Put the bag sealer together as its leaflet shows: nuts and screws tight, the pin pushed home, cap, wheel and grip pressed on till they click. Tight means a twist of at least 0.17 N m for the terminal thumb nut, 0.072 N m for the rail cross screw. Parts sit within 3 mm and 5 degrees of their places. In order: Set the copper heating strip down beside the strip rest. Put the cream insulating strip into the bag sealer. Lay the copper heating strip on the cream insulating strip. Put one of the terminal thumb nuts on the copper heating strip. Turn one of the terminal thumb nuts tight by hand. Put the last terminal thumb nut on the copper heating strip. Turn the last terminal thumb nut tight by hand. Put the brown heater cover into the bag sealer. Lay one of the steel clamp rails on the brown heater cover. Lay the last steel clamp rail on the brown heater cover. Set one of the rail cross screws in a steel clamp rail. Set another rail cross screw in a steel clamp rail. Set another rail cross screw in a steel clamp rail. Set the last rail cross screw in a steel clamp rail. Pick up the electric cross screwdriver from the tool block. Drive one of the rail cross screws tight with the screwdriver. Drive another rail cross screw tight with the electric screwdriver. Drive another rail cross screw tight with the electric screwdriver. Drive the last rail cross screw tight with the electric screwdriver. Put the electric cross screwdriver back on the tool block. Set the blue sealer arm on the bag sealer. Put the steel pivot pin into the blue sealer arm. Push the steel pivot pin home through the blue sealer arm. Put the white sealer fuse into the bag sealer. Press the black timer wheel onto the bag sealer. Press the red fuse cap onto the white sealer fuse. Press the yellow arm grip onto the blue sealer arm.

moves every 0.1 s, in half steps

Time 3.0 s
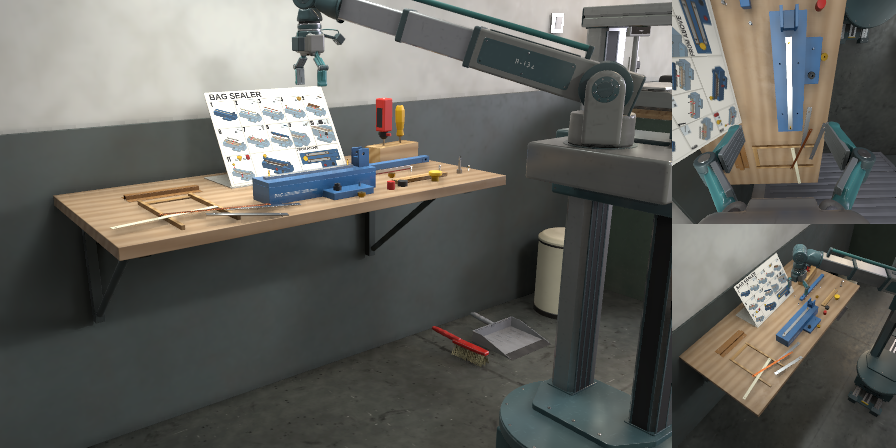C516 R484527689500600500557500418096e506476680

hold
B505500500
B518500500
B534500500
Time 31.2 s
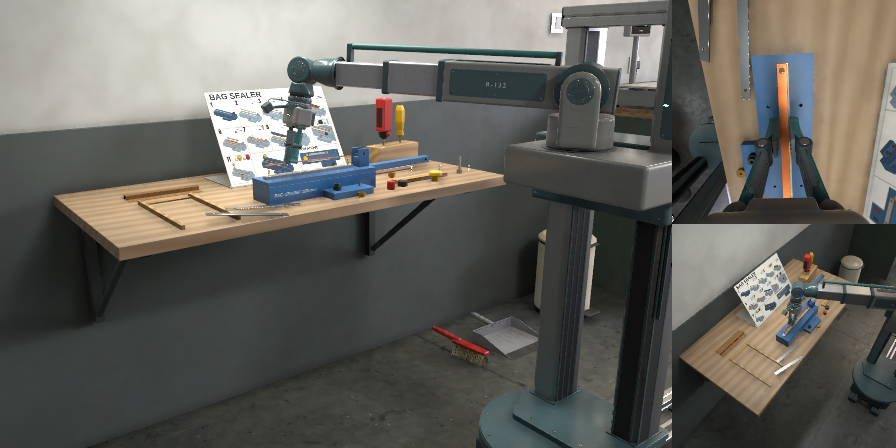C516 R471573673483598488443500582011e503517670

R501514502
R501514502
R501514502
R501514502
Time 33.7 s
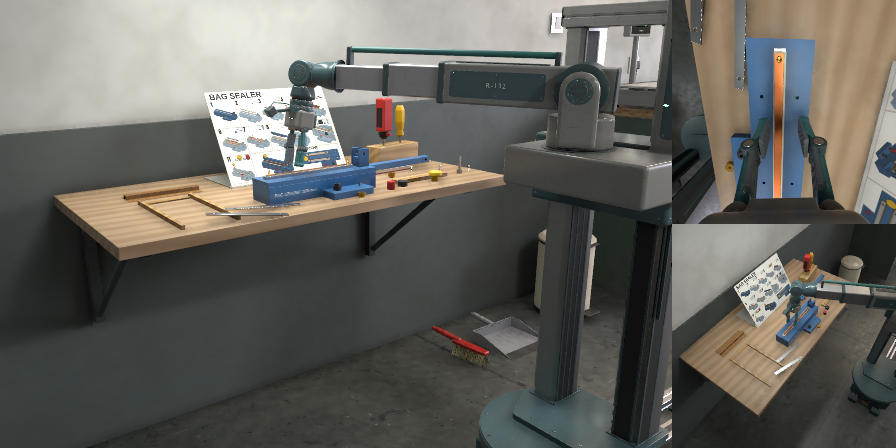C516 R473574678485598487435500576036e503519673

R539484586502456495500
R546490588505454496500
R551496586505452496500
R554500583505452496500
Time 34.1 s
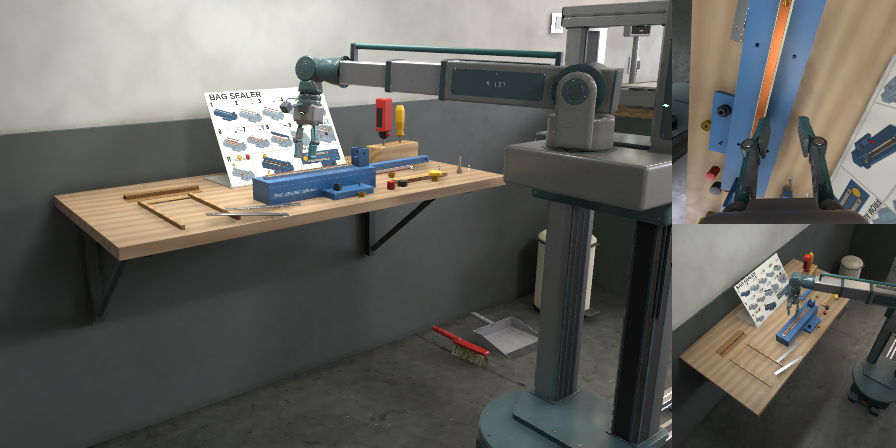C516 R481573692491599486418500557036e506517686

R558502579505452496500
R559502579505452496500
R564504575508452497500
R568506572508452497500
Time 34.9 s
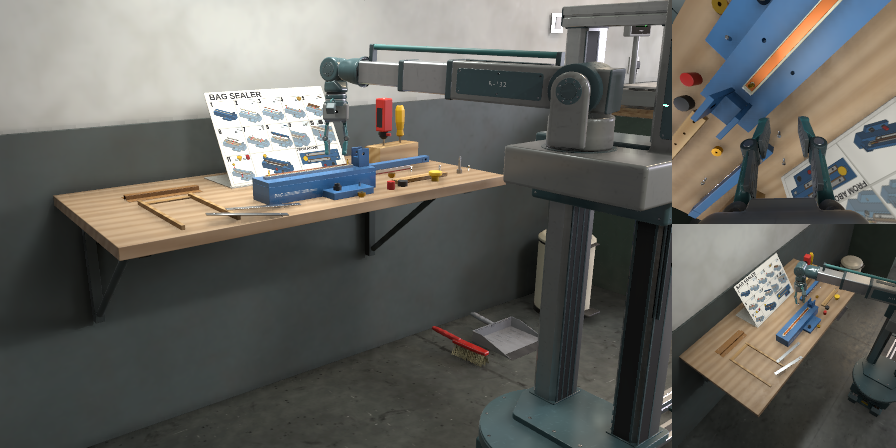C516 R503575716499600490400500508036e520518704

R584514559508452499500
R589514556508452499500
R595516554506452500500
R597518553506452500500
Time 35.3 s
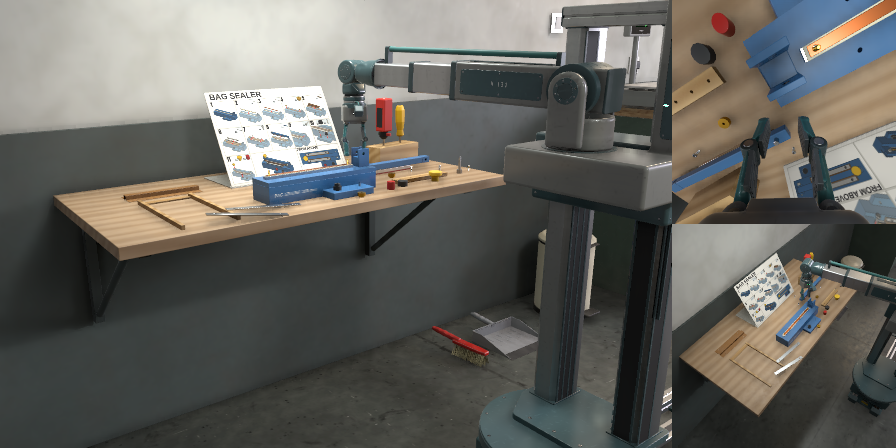C516 R517577725501600494402500481036e532520710

R601522552507452502500
R601526547507452502500
R606532543507452502500
R605538539507454502500
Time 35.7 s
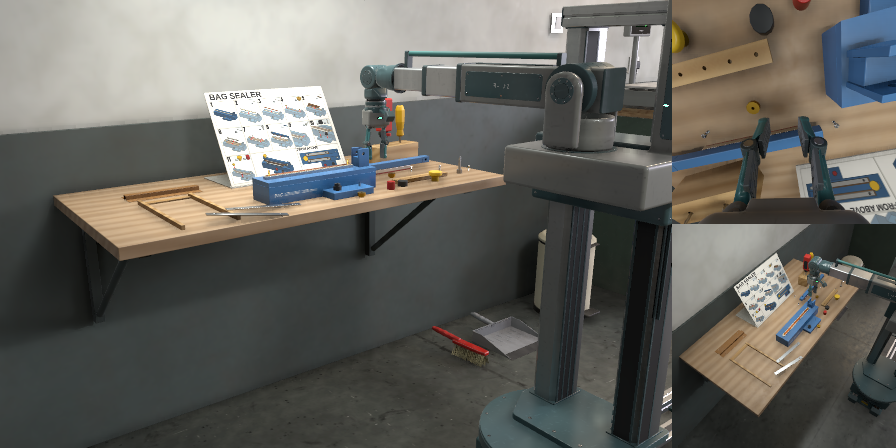C516 R534581733501600498410500456036e547523714

R587544531504464501500
R564546520503474501500
R536538511502484499500
R517528505
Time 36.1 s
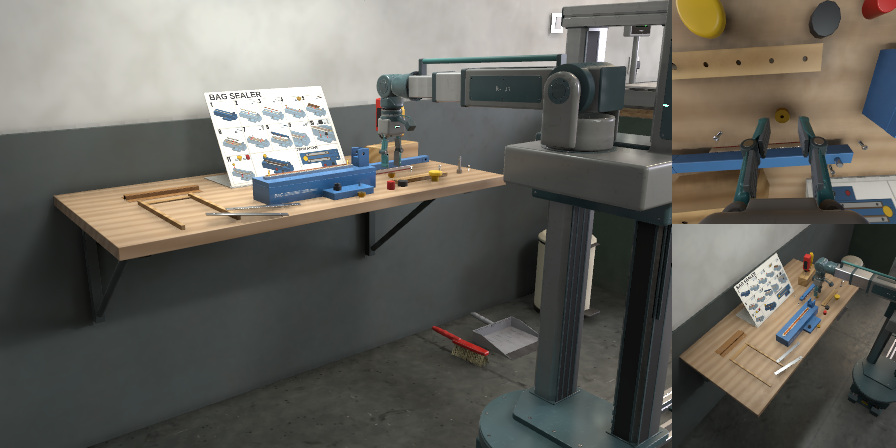C516 R544588736500600500418500443036e558529716

hold
R500508500
hold
hold
hold
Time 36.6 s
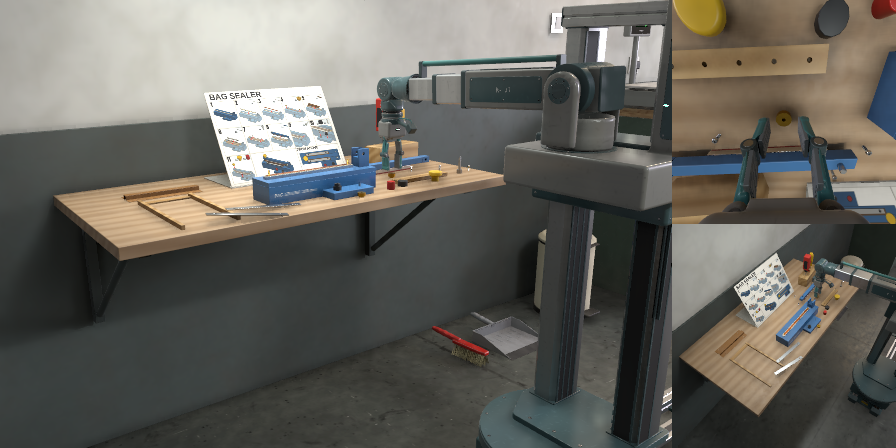C516 R544590736501600500418501443036e558531716

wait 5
R500508500
R500516500
R500526500
R500528500501500502500
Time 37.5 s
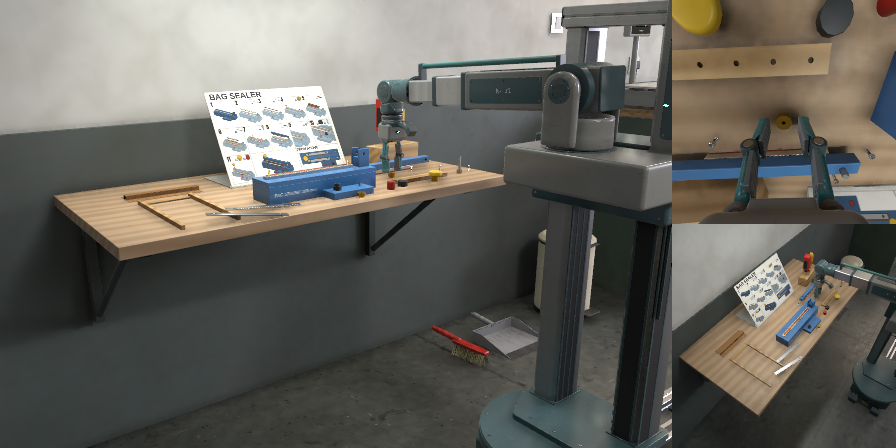C516 R544592736501600500418501443036e558533716

R500526500
R502518499
hold
hold
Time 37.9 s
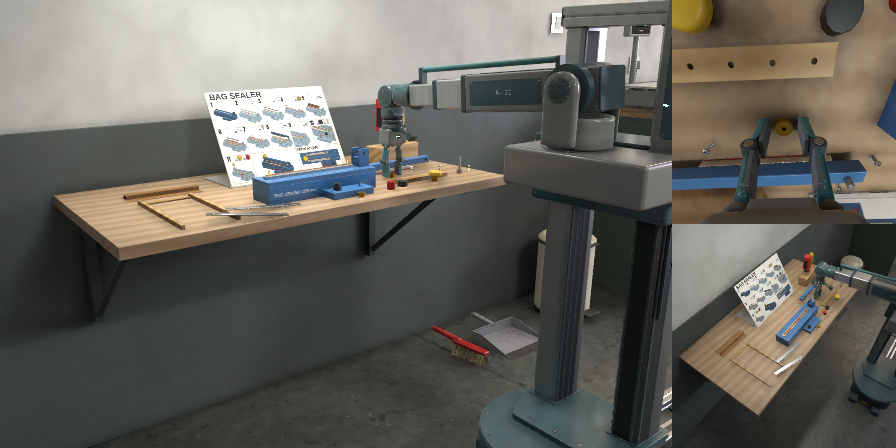C516 R544595736500600500418500443036e558535715

hold
R500500500500500500475
hold
hold
hold
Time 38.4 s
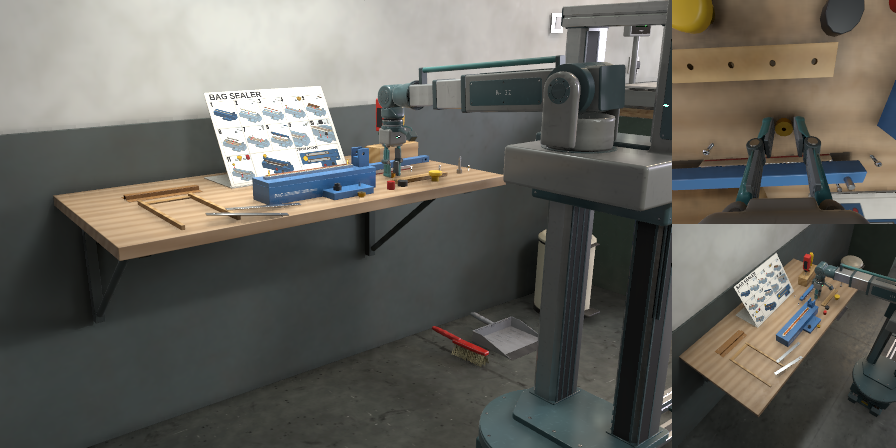C516 R544595736500600500418500443022e558536715

hold
hold
hold
hold
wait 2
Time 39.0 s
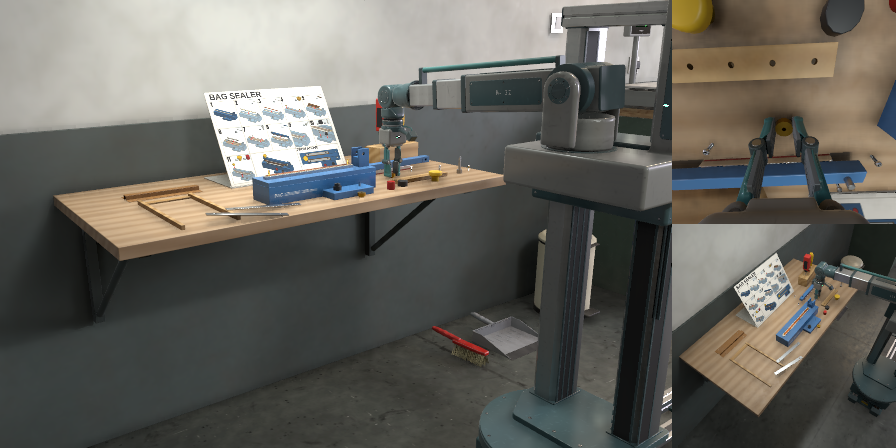C516 R544595736500600500418500443021e558536715

R498490501
R498482501500494500500
R498482501500464500500
R500488500500430500500
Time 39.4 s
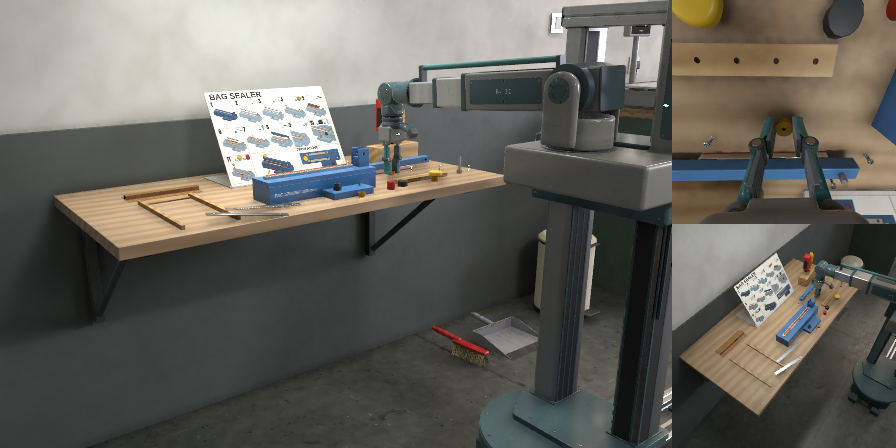C516 R544593736500600500424500435021e558534716

R500494500500404500500
R500498500500392500500
R501500502500388500500
R501500502499386498500
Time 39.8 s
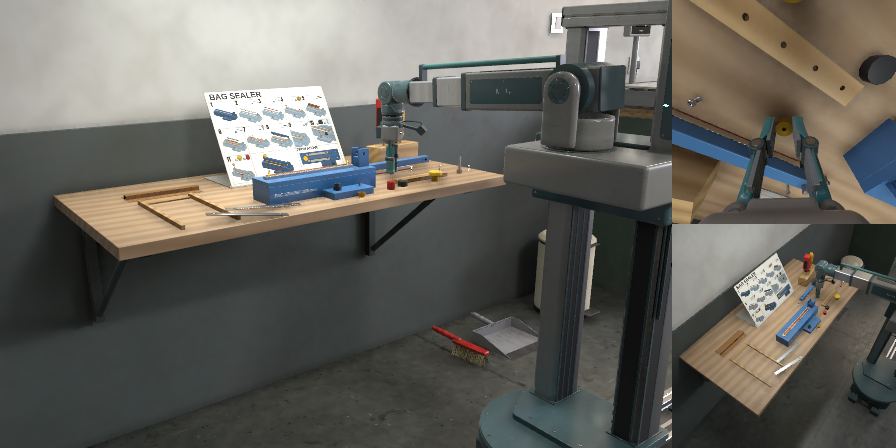C516 R543592737500600500472500404021e558533716

R501500502499384498500
R497494499500388500500
R490466489500412500500
R477434476500440500500
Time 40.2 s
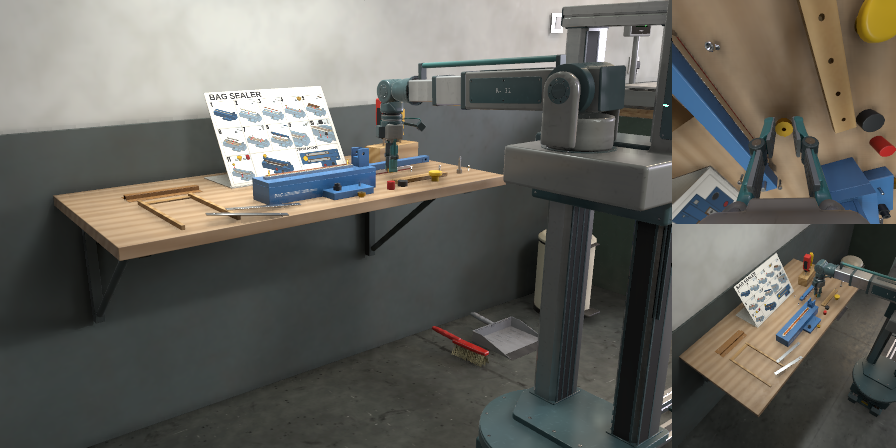C516 R542590736500600500528500404021e558532716

R463410460500456500500
R449402446500460500500
R440406436500456500500
R433414430500454500500
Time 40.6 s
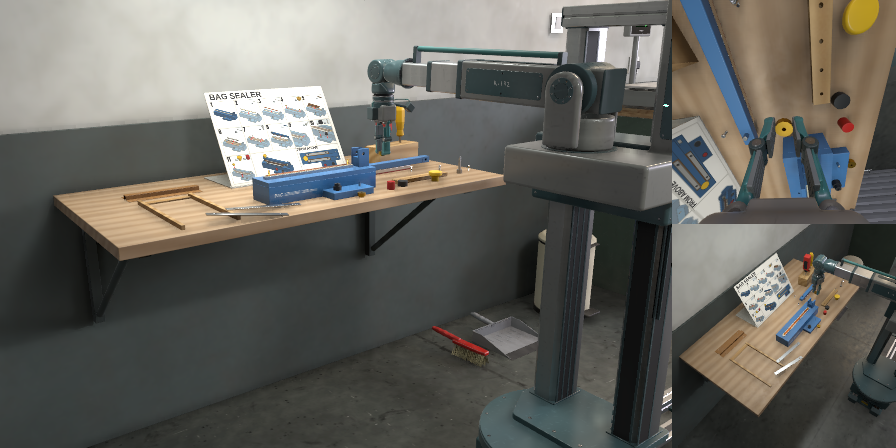C516 R534575728500600501550500413021e552520709

R431422429500454500500
R431432429498454501500
R430442427498454501500
R431452425498452501500
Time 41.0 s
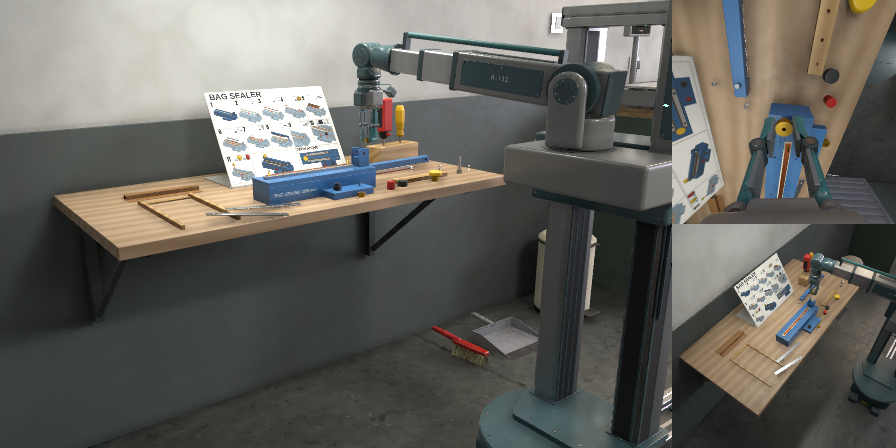C516 R522564716500600500571500429021e542510700

R431464425500452500500
R434482426500454500500
R439512435500458500500
R449538446498464501500
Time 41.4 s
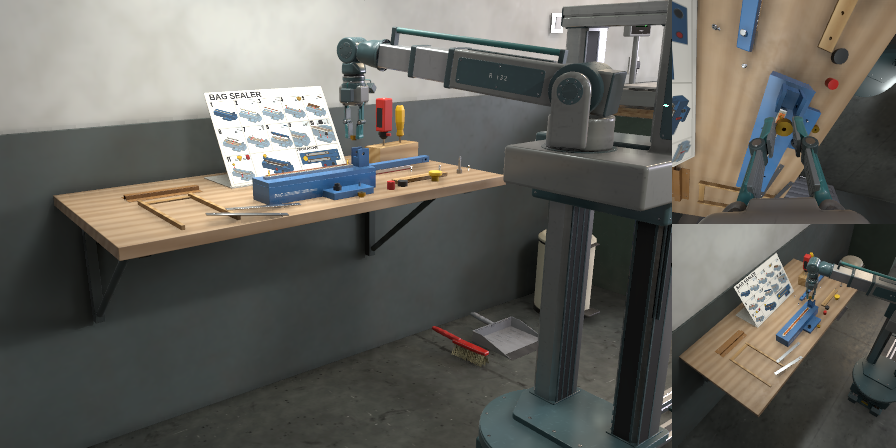C516 R512562704500600501586500449021e533507690

R466552463498474501500
R480552479
R491542493
R497532497
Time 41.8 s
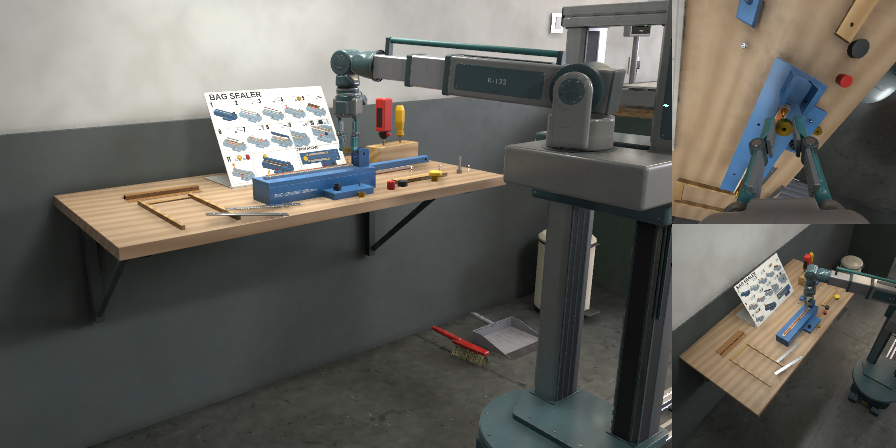C516 R508570701500600500590500457021e529514686

R497522499
R498514501
R498508501
hold
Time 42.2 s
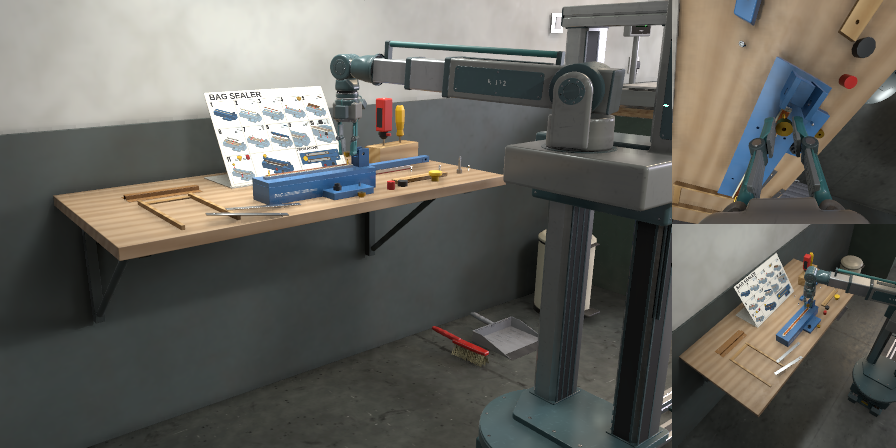C516 R508572701500600500590500457021e529516686

R500502500
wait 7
R501504502500498500500
R501506502
R501510502
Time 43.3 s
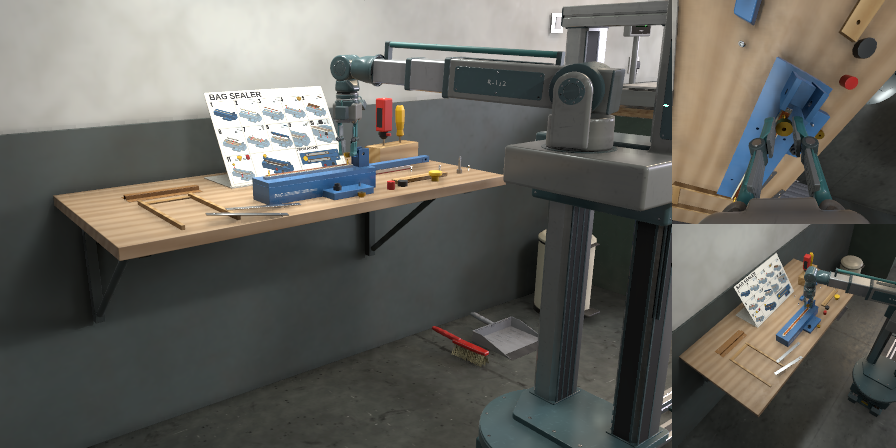C516 R508573701500600500590500457021e529517686

R501510502
R501512502
R501514502
R500516500
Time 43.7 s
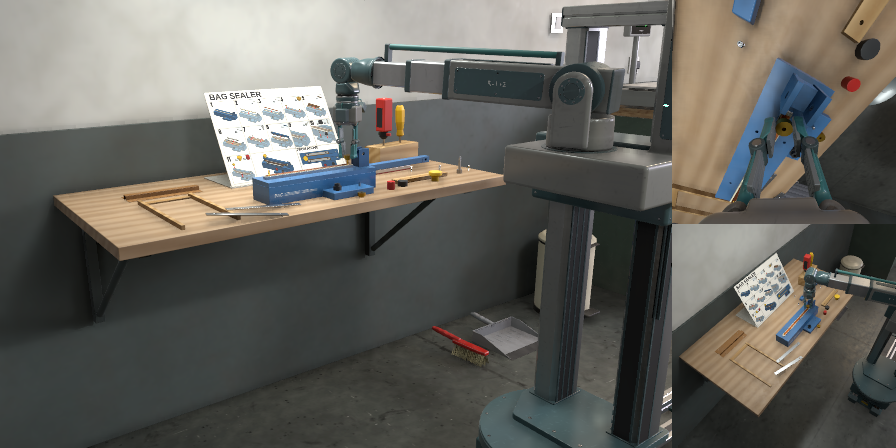C516 R508575701500600500591500457021e529518687

R500516500
R500512500
hold
hold
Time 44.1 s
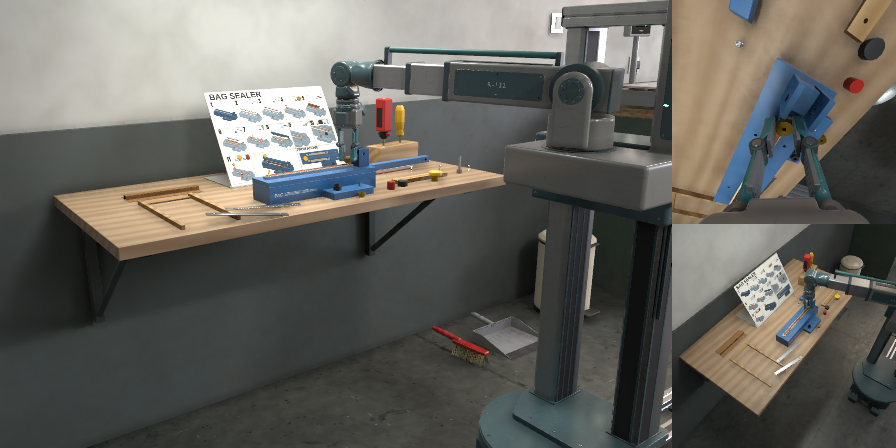C516 R508577701500600500591500457021e529520687

R500502500501544502500
R502504499501586502500
R502504499500622500500
R502504499500636500500
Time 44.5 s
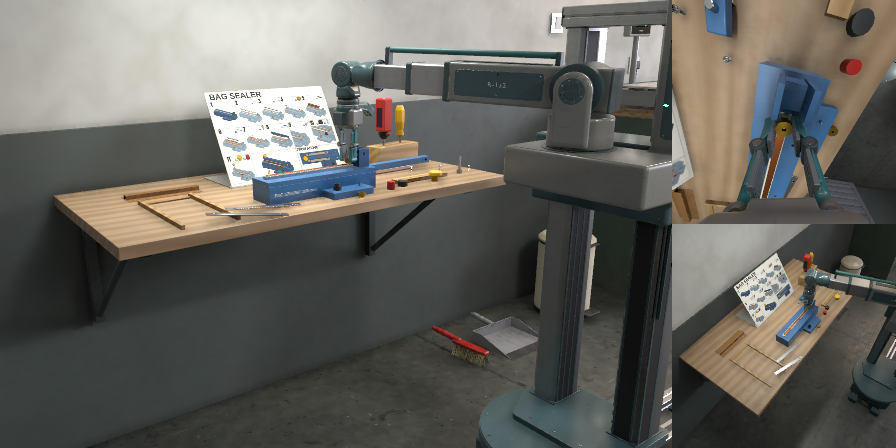C516 R508577701499600500570501429020e530520686

R502504499500640500500
R502504499500642500500
R500504500500642500500
R500504500500642500500
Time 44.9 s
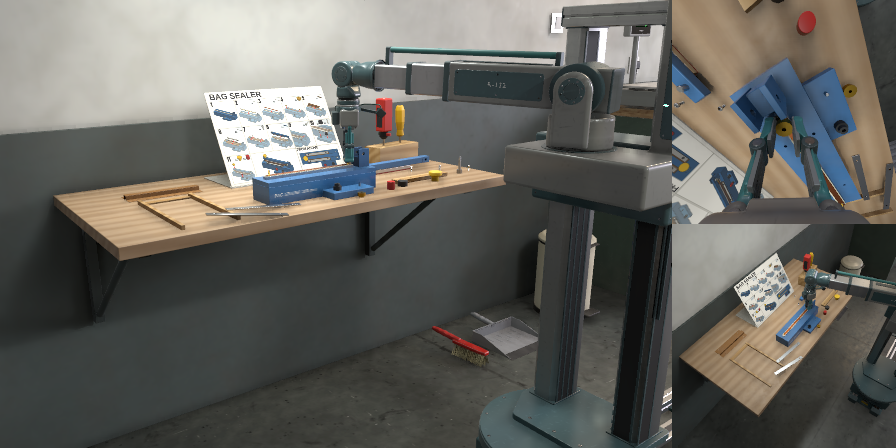C516 R509577701500600500501500400020e530520686

R499504498499642498500
R499504498499644498500
R500504500500644500500
R500504500500644500500
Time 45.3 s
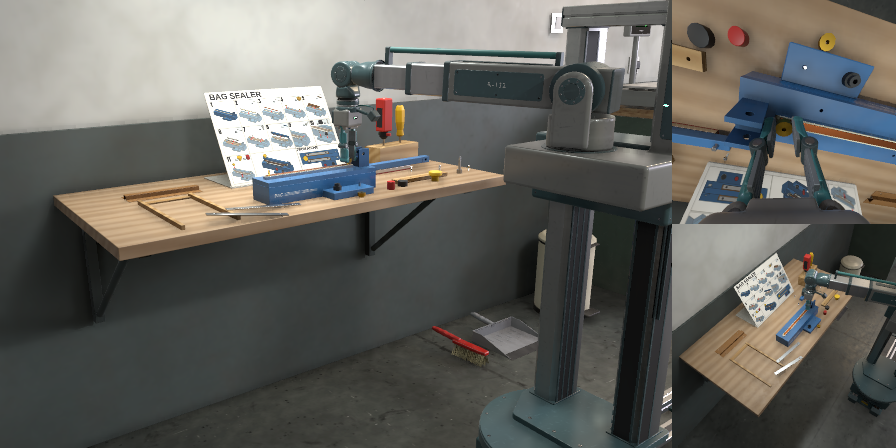C516 R510577701500600500430500429020e529520686

R500502500500642500500
R500502500500642500500
R500502500500642500500
R500504500500642500500
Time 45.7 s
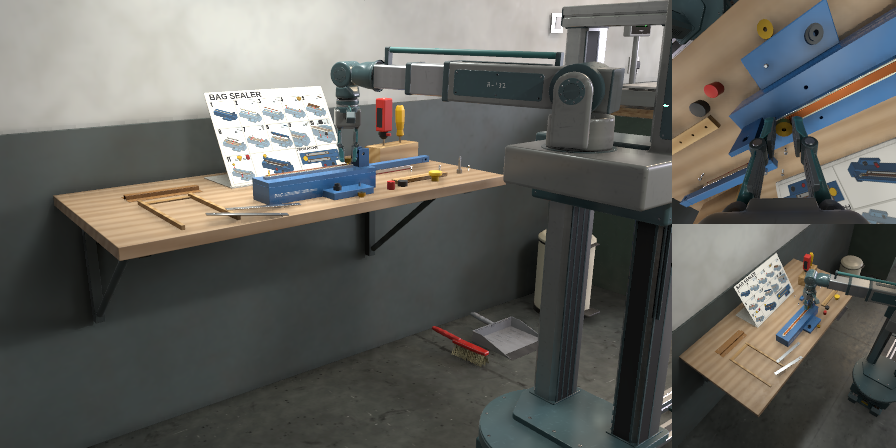C516 R510577700500600500400500498020e529520686

R501502502500642500500
R501502502500644500500
R501502502500644500500
R501502502500644500500
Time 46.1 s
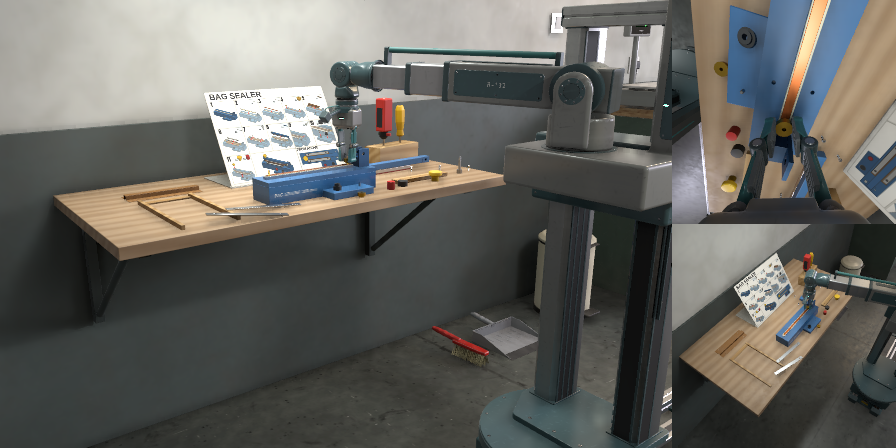C516 R509577700500600500428500569020e529520686

R501502502500642500500
R501502502500642500500
R503502501500642500500
R503502501500636500500
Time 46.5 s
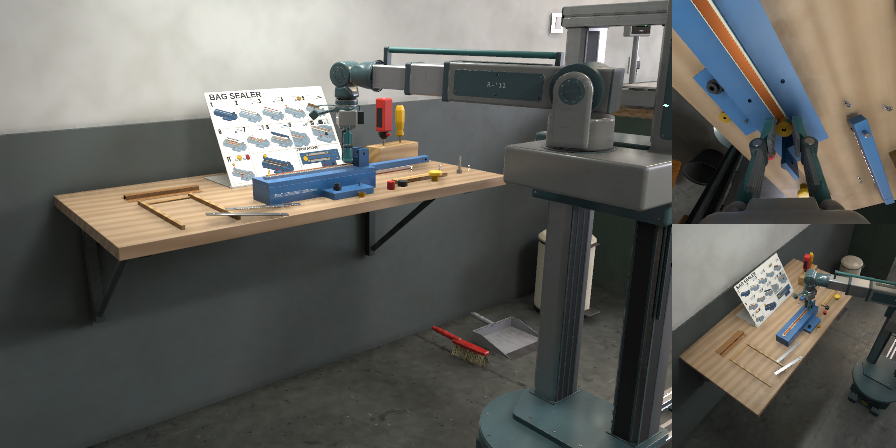C516 R508577700500600500498500600020e529520686

R502502499500600500500
R502502499
R502502499500524500500
hold
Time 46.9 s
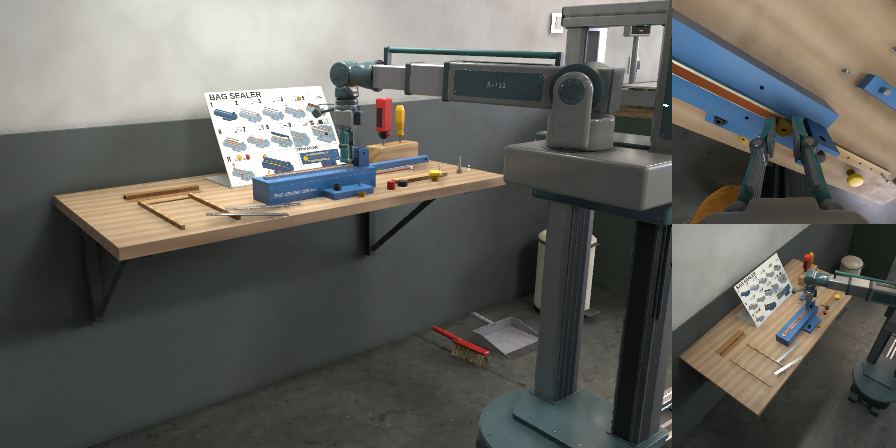C516 R508577700500600500539500592020e529520686

hold
hold
hold
R501502497500500500515
R501502497500500500506
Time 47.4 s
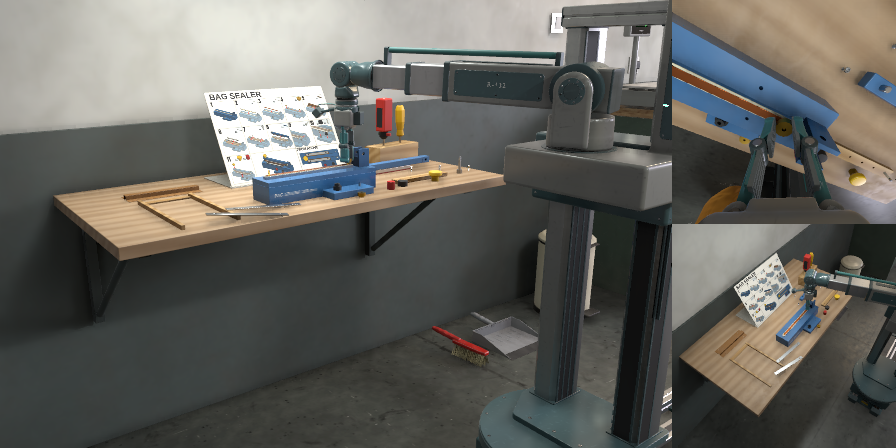C516 R508577700499600500541500591020e529520686

hold
hold
R500500500500474500500
R498498501500430500500
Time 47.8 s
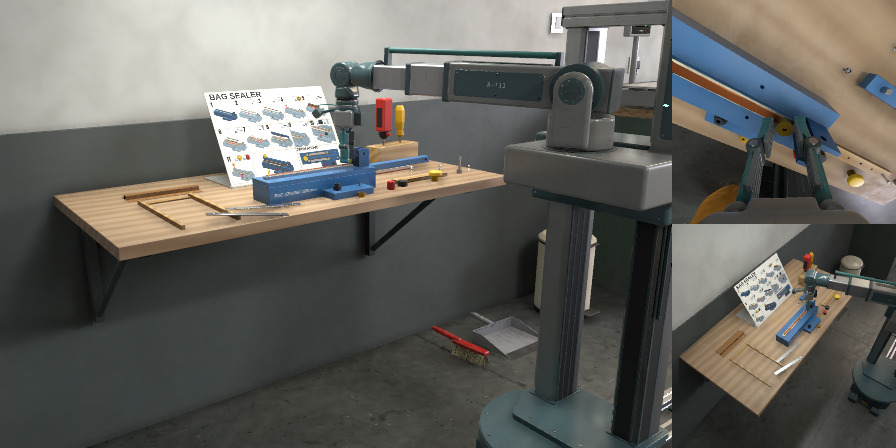C516 R508577700499600500535500594026e529520686

R497498499500388500500
R497498497500364500500
R497498497500354500500
R499500496500350500500
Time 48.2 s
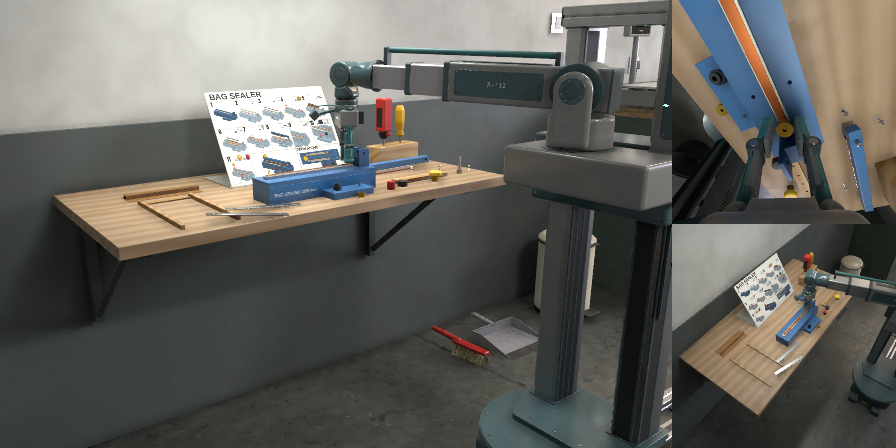C516 R508577699500600500464500593026e529520686

R501500497500348500500
R503500497500348500500
R504500499500348500500
R504500501500348500500
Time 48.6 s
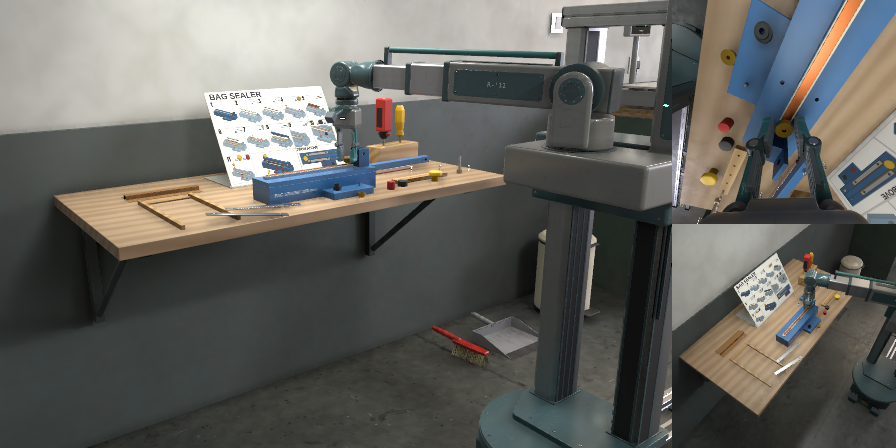C516 R509577700500600500411500545026e529520685

R503500503500348500500
R501500504500348500500
R499500503500348500500
R498500505502348499500
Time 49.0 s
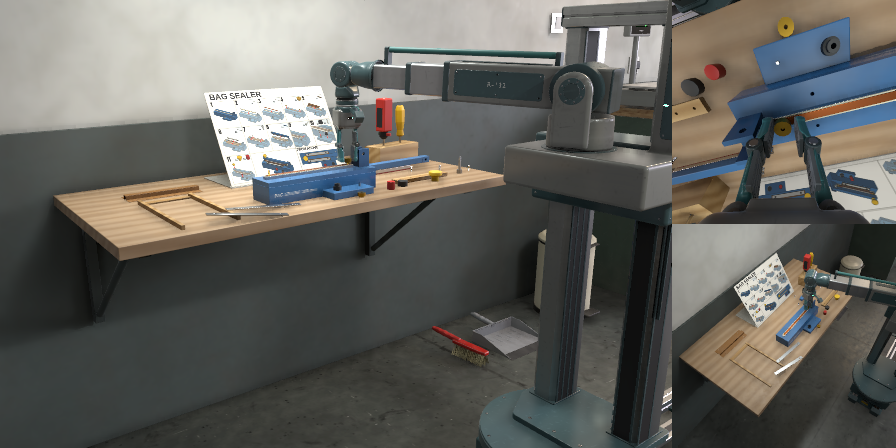C516 R509577701500600500411500454026e529520686

R497500503500348500500
R496500501500348500500
R496500499500348500500
R497500499500348500500
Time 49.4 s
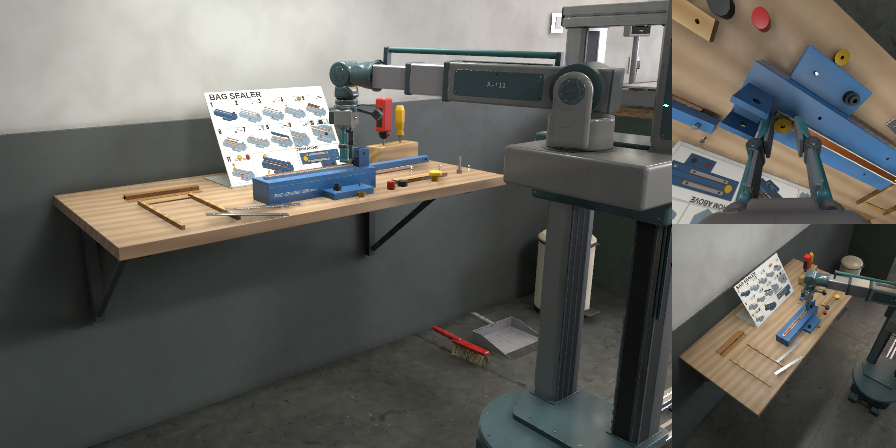C516 R508577701500600500475500403026e529520686

R497500499500348500500
R499500496500348500500
R501500496500348500500
R502500495500348500500
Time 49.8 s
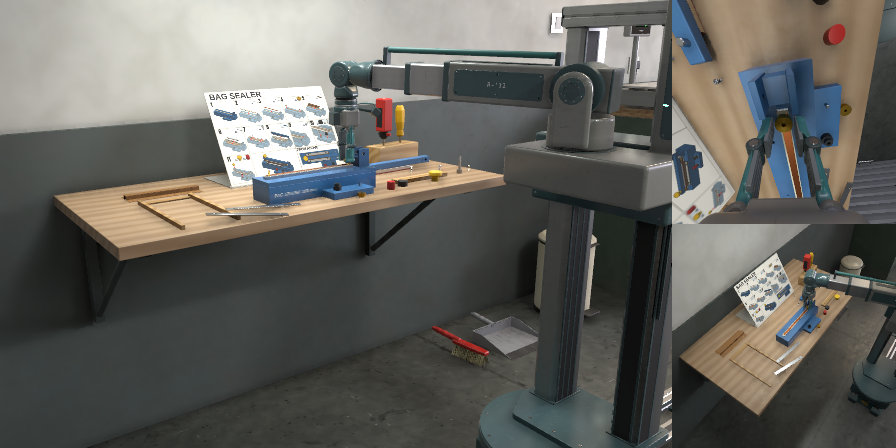C516 R507577701500600500555500416026e528520686

R503500497500348500500
R504500499500350500500
R503500501500350500500
R503500503500348500500
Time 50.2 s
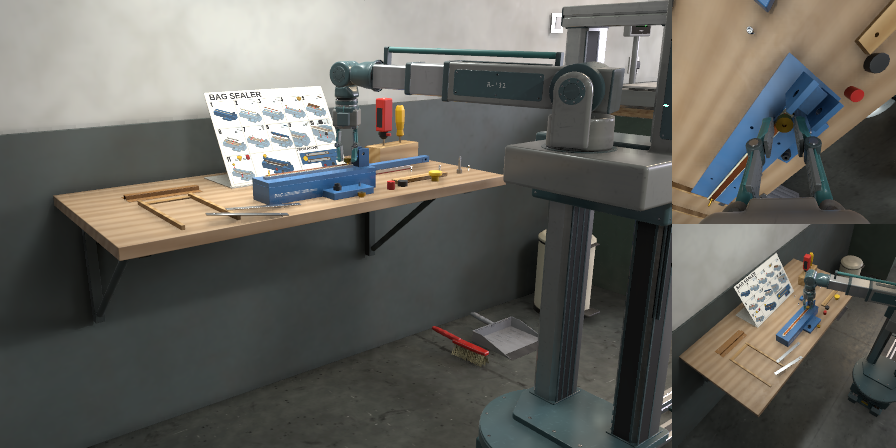C516 R508577700500600500599500484026e529520685

R502500506500348500500
R502500506500348500500
R501500504500374500500
R501500502500418500500
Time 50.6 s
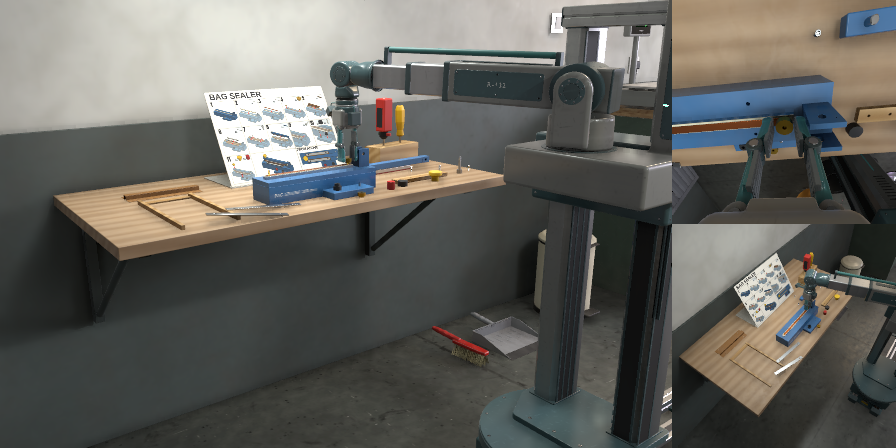C516 R508577700500600500581500558026e529520686

hold
hold
hold
hold
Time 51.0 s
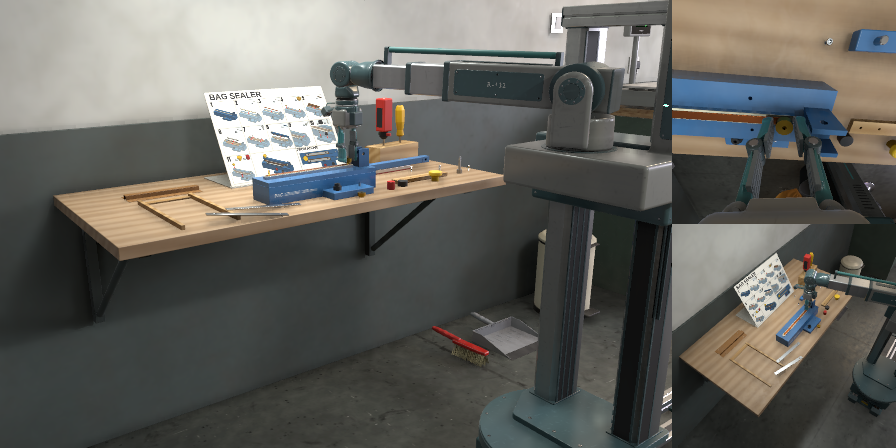C516 R508577700500600500575500566026e529520686

R500500500500500500483
hold
hold
hold
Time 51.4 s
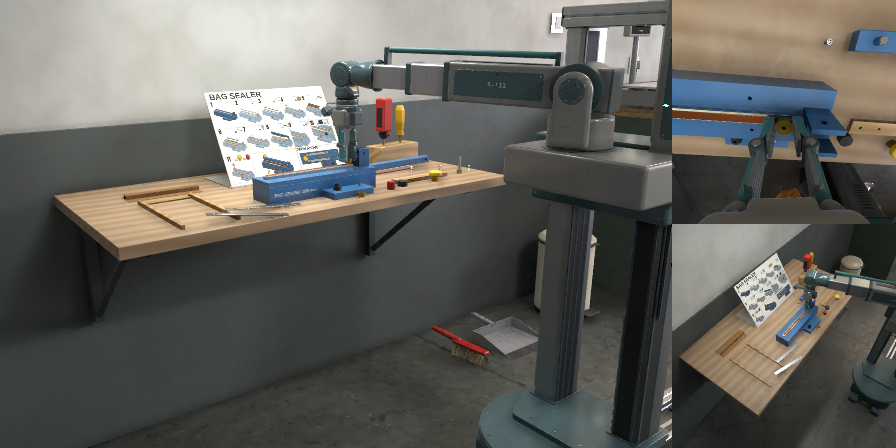C516 R508577700500600500575500566022e529520686

hold
hold
R500500500501506502500
R500500500501546502500
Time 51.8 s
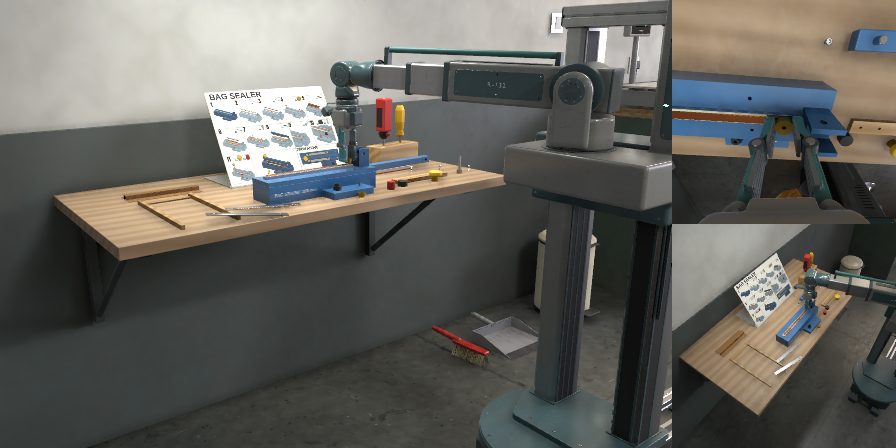C516 R508577700500600500576500565022e529520686

R500500500500590500500
R501500502500626500500
R501500502500644500500
R501502502500650500500
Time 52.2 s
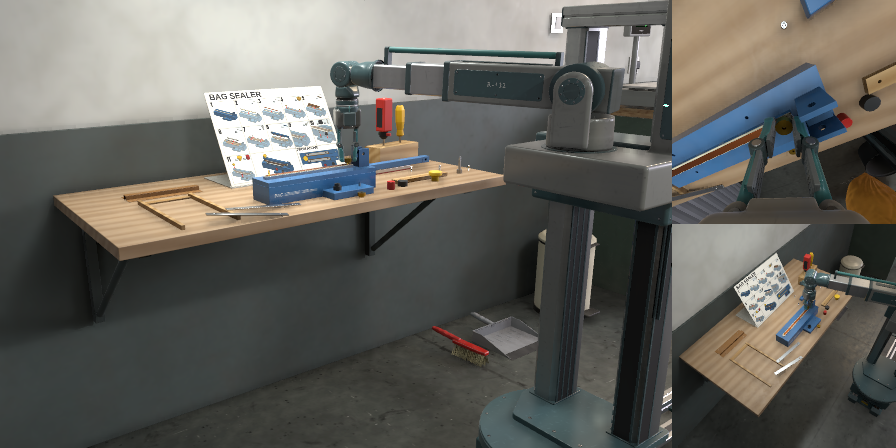C516 R508577700500600500600500505022e529520686

R500502500501652502500
R500502500501652502500
R500502500501652502500
R500500500500652500500
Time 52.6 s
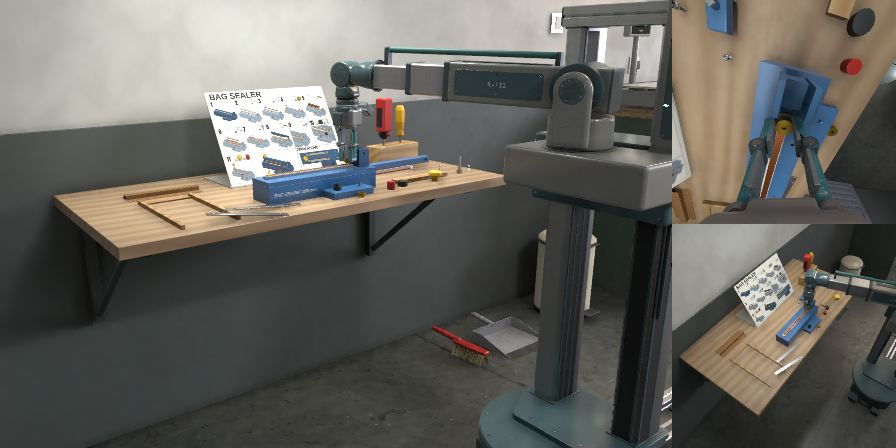C516 R508577701500600501570500429022e529520686

R500500500500652500500
R500500500500652500500
R502500499500652500500
R502500499500650500500
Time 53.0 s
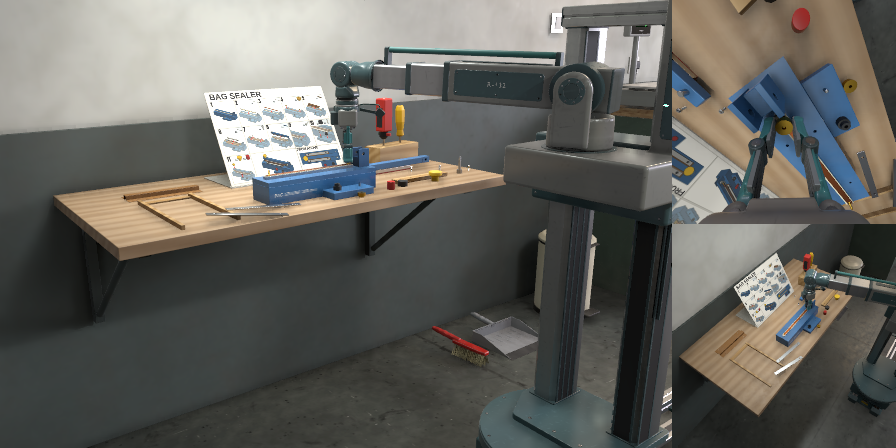C516 R509577701500600500494500400022e529520686

R500500500500650500500
R500500500500652500500
R500500500500652500500
R500500500500652500500
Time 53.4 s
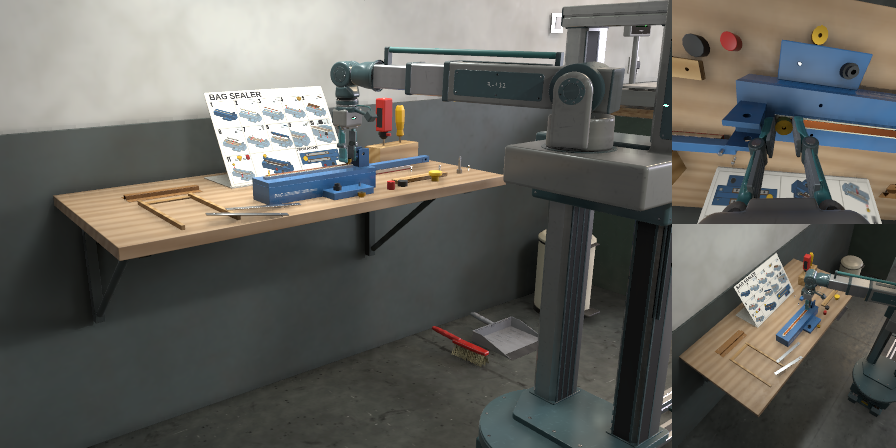C516 R509577701500600500422500437022e529520686

R500500500500652500500
R500500500500652500500
R500500500500652500500
R500500500500652500500
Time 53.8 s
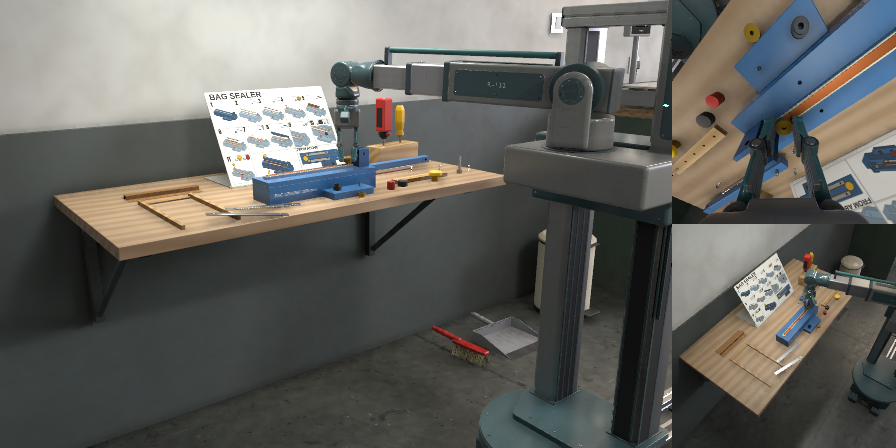C516 R510577701500600500401500516022e529520686

R500500500500652500500
R500500500500652500500
R500500500500652500500
R500500500500652500500
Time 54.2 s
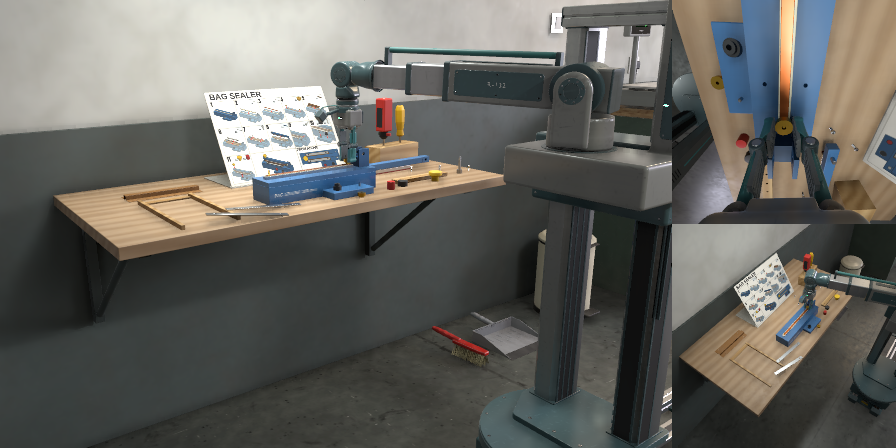C516 R509577700500600500446500584022e529520686

R500500500500652500500
R500500500500652500500
R500500500500644500500
R500500500500606500500
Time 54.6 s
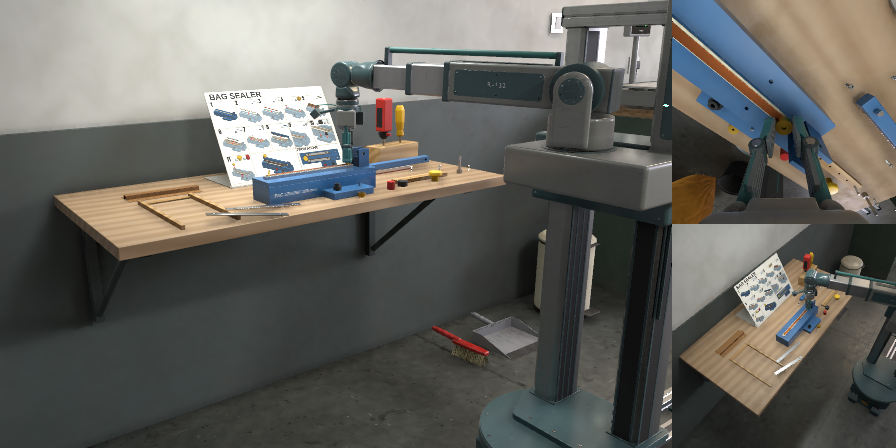C516 R509577700500600500524500597022e529520686

hold
hold
hold
hold
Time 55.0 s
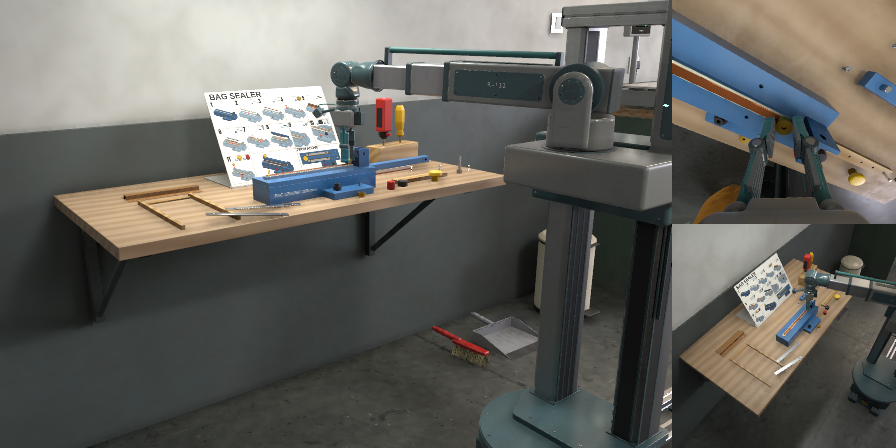C516 R509577700500600500540500592022e529520686

hold
R500500500500500500514
R500500500500500500504
hold
hold
